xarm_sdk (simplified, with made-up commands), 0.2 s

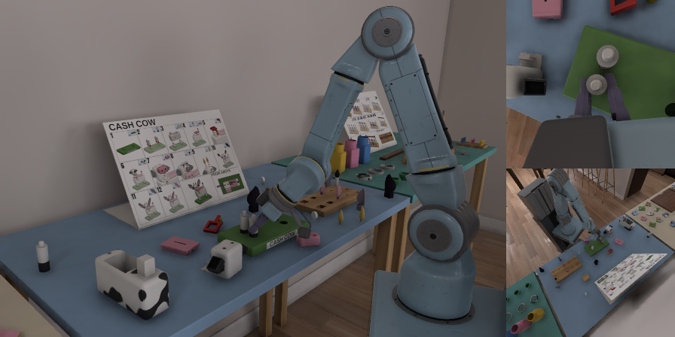R 469 -4 51, 63 6 -78, 9 -100 0, 19. Base. Camera 191 893 461, 29 -92 -27, -95 -31 2
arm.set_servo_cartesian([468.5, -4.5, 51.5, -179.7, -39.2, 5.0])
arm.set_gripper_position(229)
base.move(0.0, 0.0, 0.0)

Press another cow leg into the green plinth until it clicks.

arm.set_servo_cartesian([468.6, -4.4, 52.5, -180.1, -38.8, 5.3])
arm.set_gripper_position(408)
